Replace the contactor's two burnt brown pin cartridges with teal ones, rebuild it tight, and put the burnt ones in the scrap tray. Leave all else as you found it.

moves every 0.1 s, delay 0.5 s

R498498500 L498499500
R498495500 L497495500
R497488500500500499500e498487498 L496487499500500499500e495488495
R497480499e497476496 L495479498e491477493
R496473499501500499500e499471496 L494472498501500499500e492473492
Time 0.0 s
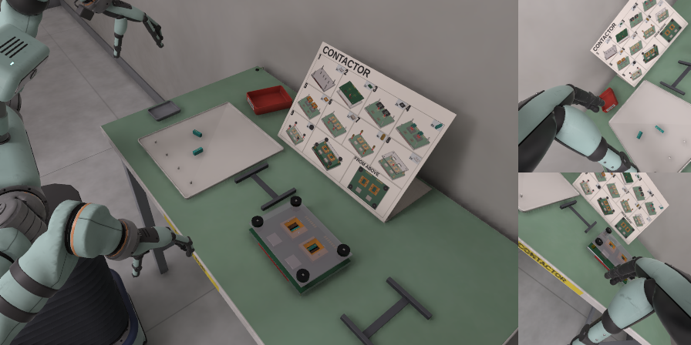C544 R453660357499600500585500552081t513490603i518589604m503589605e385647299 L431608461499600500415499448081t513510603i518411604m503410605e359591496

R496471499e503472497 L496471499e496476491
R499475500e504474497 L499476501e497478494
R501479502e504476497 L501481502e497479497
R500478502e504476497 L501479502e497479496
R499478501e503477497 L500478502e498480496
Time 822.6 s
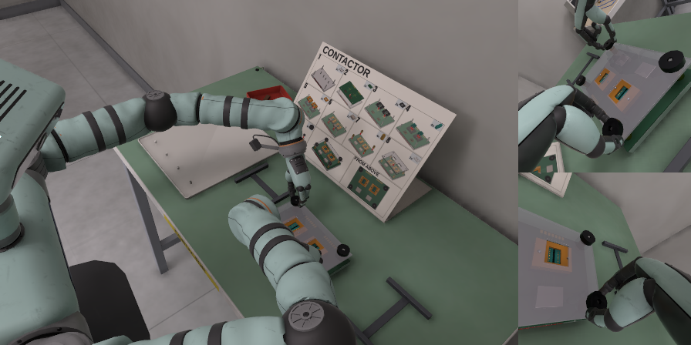C544 R520682364500600501599500489012t514522604i513556605m505538553e513610298 L520682414500600500454500589012t513478604i513444605m506462553e439634439

Rt500499500i499501500 L498498499t501501500i500498500
Rt500498500i500502500 Lt501501500i500498500
Rt500497500i500502500 Lt501502500i500498500
Rt500495500i500505500m500500501 Lt501505500i500495500m500500501
Rm500499505 Lt501505500m500501505
Rt499497501m500498506 Lt500503500i500496500
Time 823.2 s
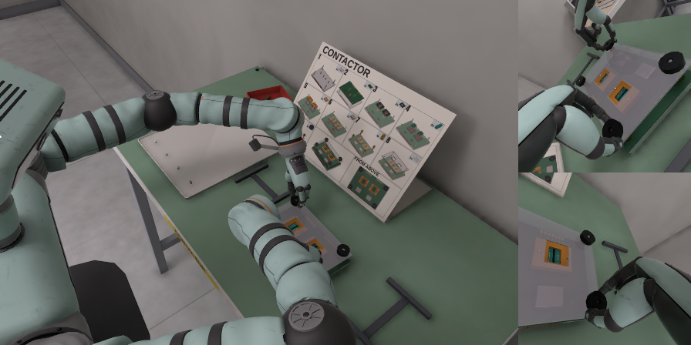C544 R520682364500600500599500489014t514521604i513557605m505538553e513610298 L520681414500600500454500589014t512480604i513443605m506462553e439634439

Rm500499506 Lm500500505
R499498500500498500500m500500505 L498498499500498500500m499500505
R499499500500490500500 L498498499500490500500
R498499499500480500500 L498498500501480500500m500500503
R498499499500469500500m500500501 L499498500501469500500
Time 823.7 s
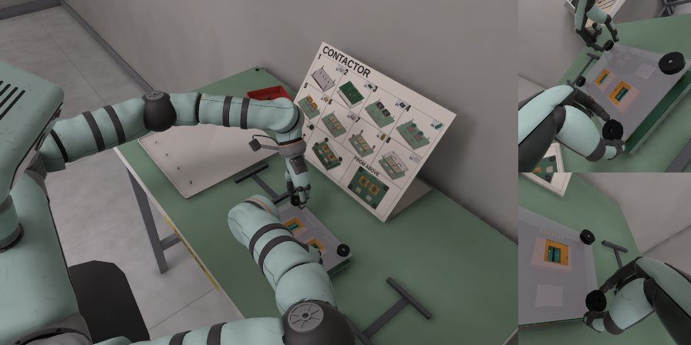C544 R520682363500600500599500489021t514517604i513563606m505537556e513610298 L520681414500600500454500589021t513484604i513438605m506463556e439634439

R499498500501461500500 L499498500500461499500
R499499499501458500500 L498498499500459499500
R499499499501457500500 L498498499499458500500
R499498499501457500500 L499498500499458500500e504460487
R500498499500457500500 L499498500500458500500e510464480
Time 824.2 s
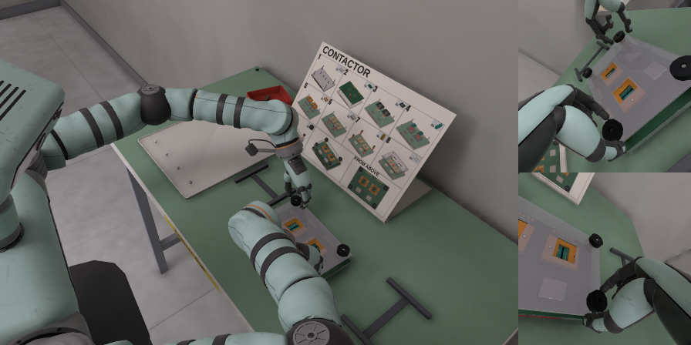C544 R520682364499600500599501511022t513515605i513563606m505536562e513612294 L520682414500600501435499576022t513485604i513437605m505463562e436633442

R499499500500457501500 L498498500500457500500e514474476
R499500501501458501500 L498499500500457500500e517483473
R500497501502458501500 L499497501501457499500e519486469
R499498501501457501500 L498498500501457500500e521491465
R499498501501457501500 L499498500501457501500
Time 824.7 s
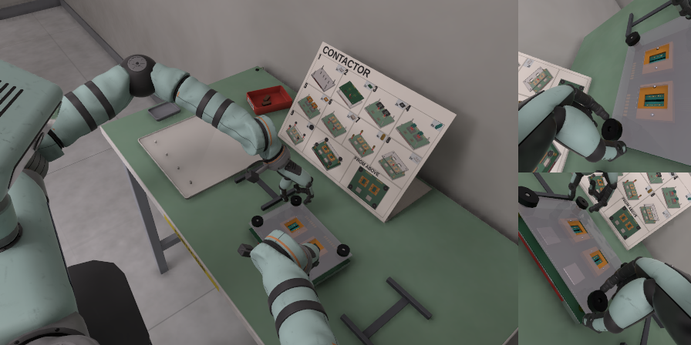C544 R520682363500600499561501579022t513515605i513563606m505536562e513619274 L520681415499600500400499507023t513485604i513437605m506463562e431615445

R499497502501458501500 L499497499501457501500
R498499501500458501500 L498499499501457501500
R497498501500459500500 L498498500501458500500
R497498501500467500500 L498498499501467500500
R498499501500477500500 L498498498500478501500
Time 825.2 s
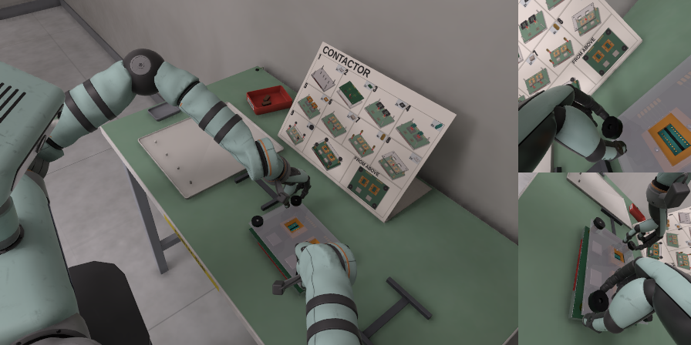C544 R521682364500600499483501599022t513515605i513563606m505536562e512623270 L520681415500600499427499432023t513485604i513437605m506463562e440604430

R498498501499488500500 L498499498500489501500
L497499499
R498498500500500499500 L497498500500499500500
L498498500
R499499500
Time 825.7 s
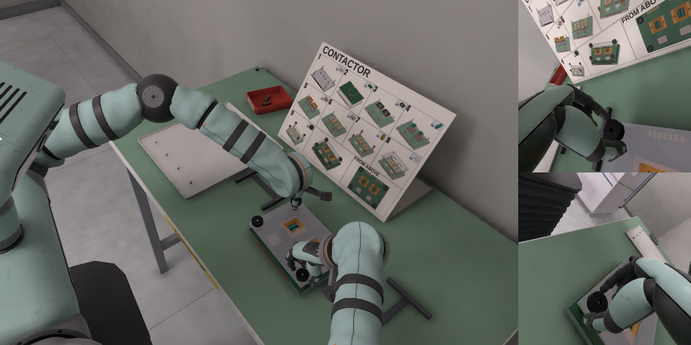C544 R520682364499600500423499564022t513515605i513563606m505536562e515631282 L520681416500600500489500401023t513485604i513437605m506463562e449607412

hold
hold
L498499501
L498499502
R499499500
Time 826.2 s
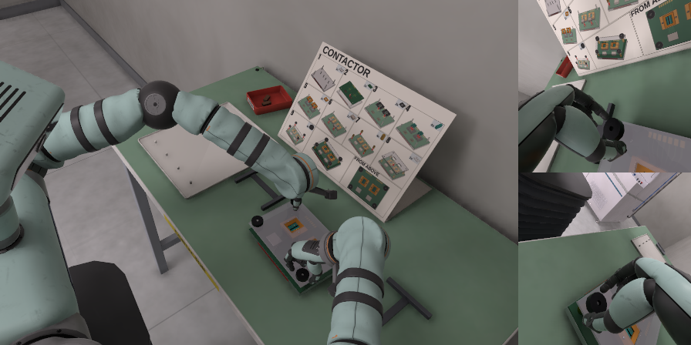C544 R520682364500600500419500559022t513515605i513563606m505536562e515632285 L520681415500600500496500400023t513485604i513437605m506463562e450609409

hold
hold
hold
Rt500506500i500494500 Lt500495500i500504500
hold
Rt500506500i500494500 Li500504500
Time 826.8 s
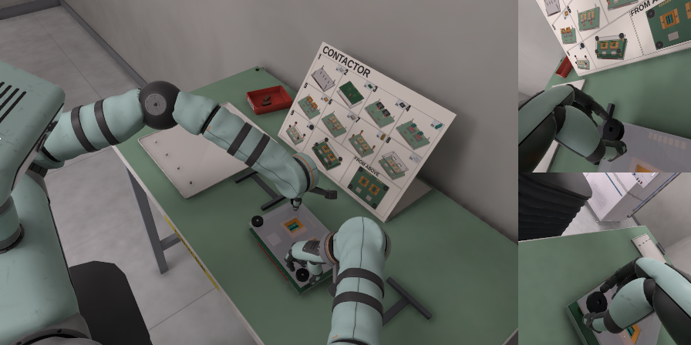C544 R521682364500600500419500559022t513515605i513563606m505536562e515632285 L520682416499600500496500400023t513485604i513437605m506463562e450609409

Rt500506500i500494500 Lt500501500i500504500
Rt500502499i500498499 Li500504500
Rt500507498i501493498m500500499 Li500504500
Rt501512497i502488497m500500497 Li500504500
Rt501515496i502486496 Lt500497500i500502500
Rm500500497 Lt501491499i501507498m500500498
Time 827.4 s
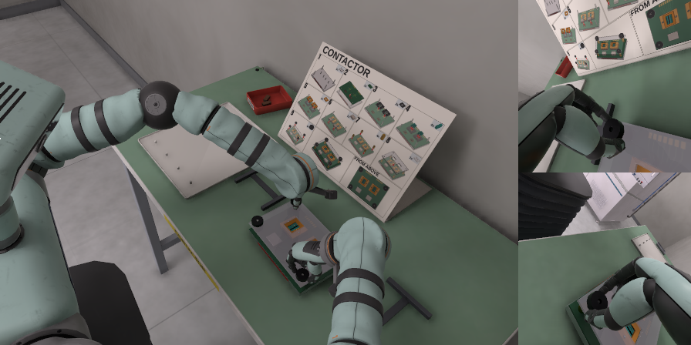C544 R521682364500600500419500559014t513520605i513558606m505536562e515632285 L520682416499600500496500400017t513482604i513442605m506463562e450609409

Ri501486496m500500497 Lt501490498i501508497m500500497
R498498501500506500500t501512497i501488497 L499499500500506500500t500493499i500506498
R498498501500515500500t500508498i500493498m500500497e499495491 L499499500500515500500t500492498i500508498m500500497
R499498500500525500500t500507499i501494499 L498498501500525500500t501492499
R499498500500535500500 L498498501500535500500t500495499i501506499m500500497
R498498500500541500500t502508498i501493498m500501499 L498499500500541500500t499494499i501507499e484493533
R498498500500543500500t503509498i501492498m500501499 L498499500499543500500t499492498i502508498m500500497e483498535
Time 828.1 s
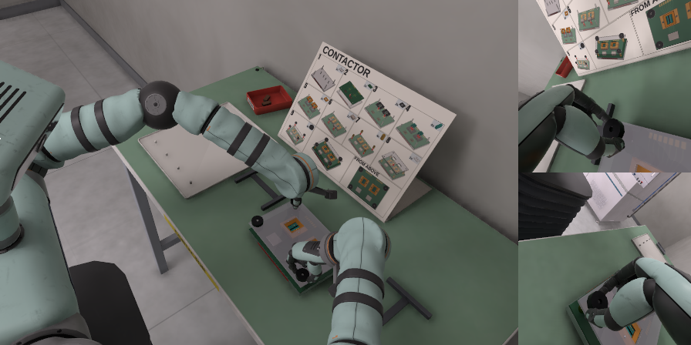C544 R521682364500600500420500560013t513521605i513556605m505536557e515632285 L520682416499600500494500400014t513480604i513444605m506463560e450609409

R498498500500543500500t503510498i501490498m500501498 L498499500499543500500t499491498i502509497
R498498499500542500500t502511497i501489497 L498500499499543499500t499490498i502511497m500500498
R498498499500542500500t503512497i502488497 L499499499499543499500t499490498i501513496m500499498
R498499500500543499500t503513497i502486496 L498499500499543500500t500489498i502514496
R498498500500543499500 L498499500499543500500
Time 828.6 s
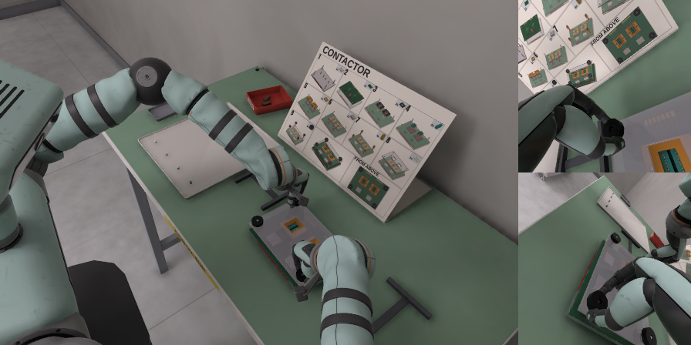C544 R521682364500600499468501595012t512522604i513556605m505537555e513626274 L520681416499600501439500421013t514480604i513445605m506463556e444604421

R498498500500543499500 L498499500499543500500t500490497
R499498500500543499500 L498499500499542500500
R499498500500543499500 L498499500499542499500
R498498500500543499500 L498499500499543499500
R498498500499543499500 L498499500499543500500
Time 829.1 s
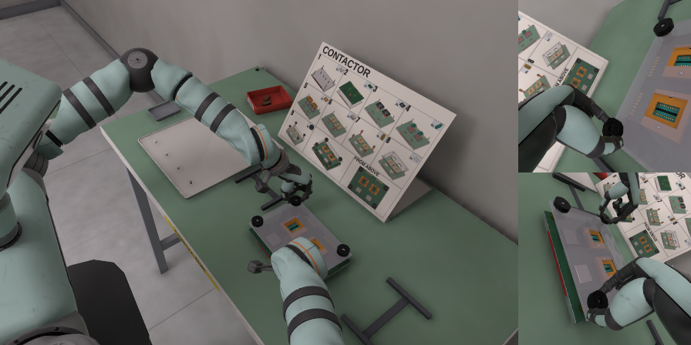C544 R521682364499600499554501584011t512523604i513556605m505538553e512617273 L521682415499600501400499499012t513478604i513444605m506462553e433611442

R499498500499538499500e498486542 L498499499499538500500
R499498500499528499500 L498499499500528499500
R498498500499517499500 L497499499501517499500
L497499499501507500500
R499498500499502500500 Lt501491498i502513496
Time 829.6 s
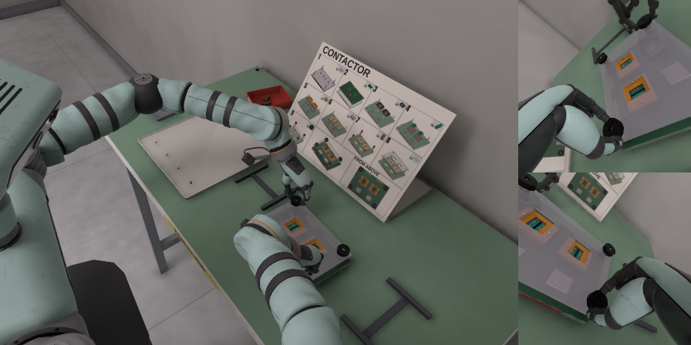C544 R520682363499600501597501526011t513523605i513556605m505538553e514614285 L521682415500600501425499566012t513478604i513444605m506462553e432628446

L498498500t502490498i502514496
hold
hold
Rt502507498i501493498 Lt501495499i501507498
Rt500501500i500500501 Lt499500500i500499500
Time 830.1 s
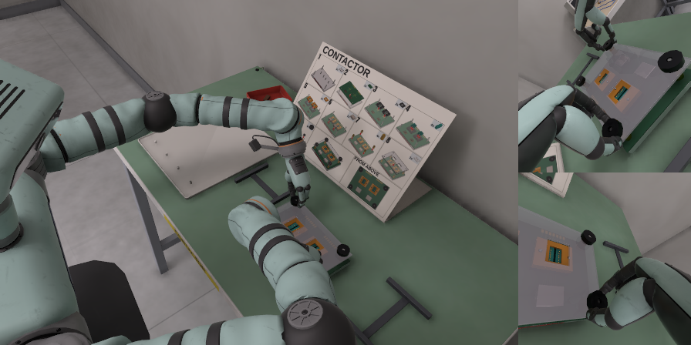C544 R520682364500600501599500490012t512523605i513556605m505538553e512609299 L520682414501600500454500589012t512478604i513445605m506462553e439635439

Rt500499500i500501500 Lt500501500
Rt500499500i500502500 Lt500502500i500499500
Rt500498500i500502499 Lt500502500i500499500
Rt500497500i500502500 Lt500503500i500498500
Rt501494500i500506500m500499503 Lt500504500i500494500m500501503
Rt501495500i500505500m500500505 Lt501504500m500500505
Rm500500505 Lm500500505
Rt500499500m500500505 Li500499500m500500505
Rm500500504 Lm500501504
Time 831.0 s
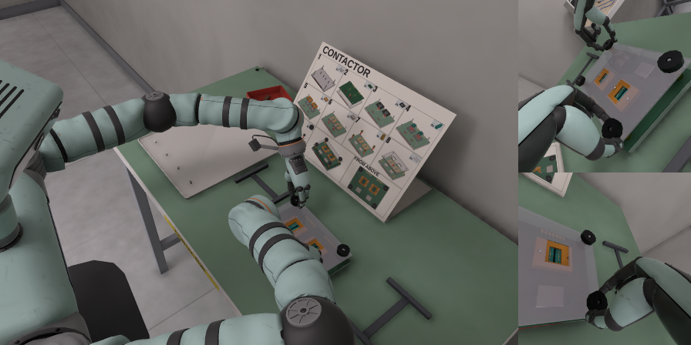C544 R520682364500600500599500489016t512520605i513559605m505538553e512609299 L520682415501600500454500589016t512480604i513442605m506462553e439635439

Rm500500503 Lm500501504
R498498499500494500500m500500502 L498499500500495500500
R498498499500485500500 L498499500500485500500
R499498499500475500500 L498498500500474500500
R499499499500465500500 L498497500500465500500
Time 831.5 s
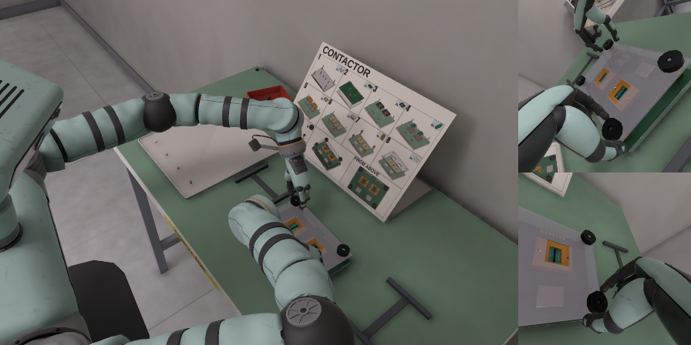C544 R520682364500600500599500489023t513515605i513564605m505537559e512609299 L520682415501600501454500589023t512484604i513436605m506463559e439635439

R499499499501459500500 L498498499500459500500
R499499499501457500500 L499498499500458500500e494465504
R499498499501457500500e496509466 L499498499499458499500e501460493
R500498499501457501500e494504473 L498498500499457500500
R499497500501457501500 L498497500500457500500
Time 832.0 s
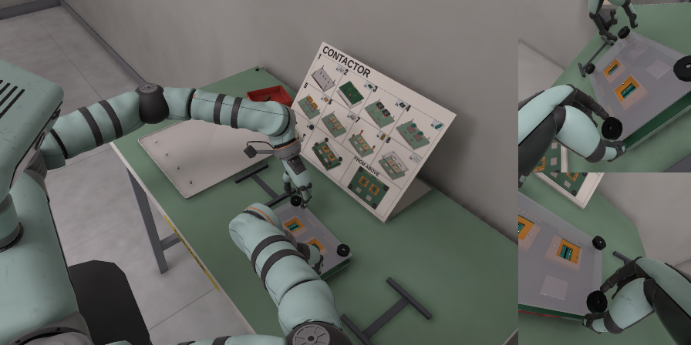C544 R520682364499600500598501518023t513515605i513564605m505537562e513612293 L520682415500600501430499571022t512485604i513436605m506464562e435633444

R498500499501457500500 L498499500501457500500
R500499500501458500500 L500499500500457500500
R501498502501458501500 L501499500500457500500
R500498502501457501500 L500499500501457500500
R498498501501457501500 L498498500501457500500
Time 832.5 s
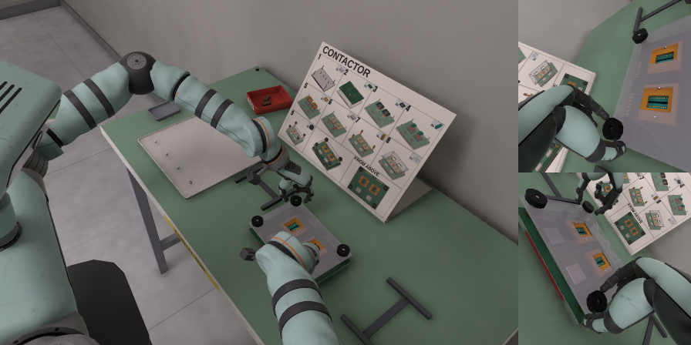C544 R520682363499600499554502584023t513515605i513564605m505537562e512617274 L520681415499600500400499499022t512485604i513436605m506464562e432613444

R498498501501458500500 L498497499501457501500
R498498501500457500500 L498498499501457501500
R498498501500462500500 L498499499501463501500
R498499501500472500500 L498499499500472501500
R498499501499484500500 L497499499500483500500
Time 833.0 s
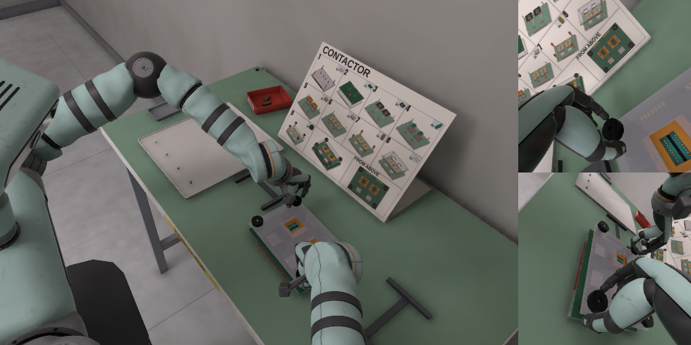C544 R521682364500600499476501597023t513515605i513564605m505537562e512622271 L520682416500600499432499426022t512485604i513436605m506464562e441605429

R498498501499494500500 L497498499500493500500
R498498500
hold
hold
Rt500506500i500495500 Lt500495501i500505500
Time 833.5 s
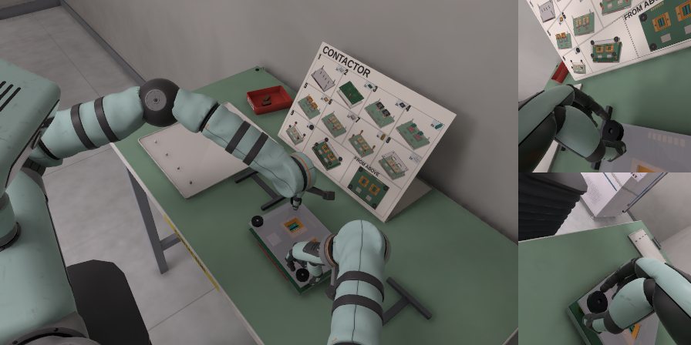C544 R521682364500600500421500561023t513515605i513564605m505537562e515630283 L520682416500600499492499400022t513485604i513436605m506464562e450609412

hold
Rt500506500i500495500 Lt500496500i500505500
Rt500505500i500495500 Lt500499500i500506500
Rt500500499i500495500 Li500506500
Rt500502500i500499500 Li500506500
Rt500507498i500495498 Lt501494499i501505499
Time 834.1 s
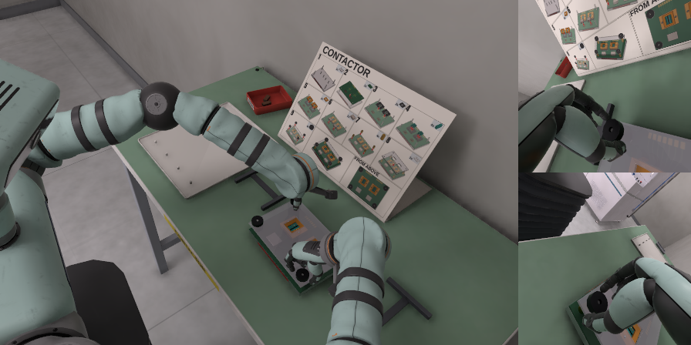C544 R521682364499600500419500559019t513517605i513562605m505537562e515631285 L520682416499600499495499400019t513483605i513439605m506464562e450610410

Rt501513497i501490497m500500497 Lt501488497i501509497m500500498
Rt501516496i501487496 Lt501484496i502513496m500500497
hold
R498498500500505500500m500500497 L498498500500505500500t502485496i502514495m500500497
R498498500500514500500t500509498i502491498 L498498500500515500500
R498498500500525499500t500506499i501495499m500500497 L498498501500526500500i502514496m500500497
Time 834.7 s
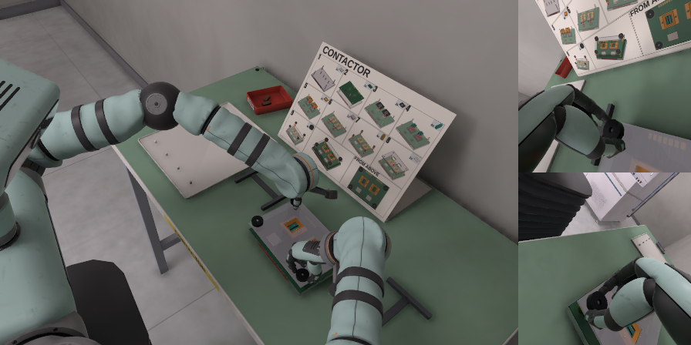C544 R521682364500600499419500559014t513521605i513557605m505537562e515631285 L520682416499600499495499400015t513481605i513444606m506464562e450610410

R498498500500536499500m500500497 L498498501500535500500
R499498500500541500500 L499499500500540500500
R500498500500542500500t503508498i501493498m500500498e494481481 L499499500499542500500t499486497m500500497
R500498500500543500500t502509498i501491498m500501498 L498499501499543500500
R499498500500543500500t502510497i501490497 L498499501499543499500
